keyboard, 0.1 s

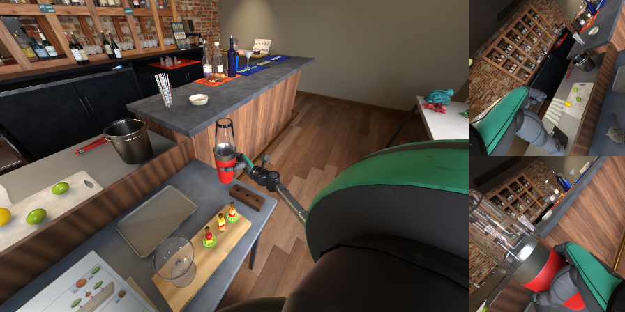R -45 478 539, -99 12 7, 7 0 100, 75, tips 14 5 124, 20 96 126, 4 93 126, -13 93 122, -28 92 108. L -530 67 -74, -29 93 22, 31 31 -90, 96, tips 15 12 123, 21 -106 124, 4 -106 125, -13 -107 122, -28 -104 102. Base. Head -36 39. Camera 648, 0 64 77, 100 0 0

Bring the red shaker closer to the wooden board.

R> a3 r4 s6 q1 x15
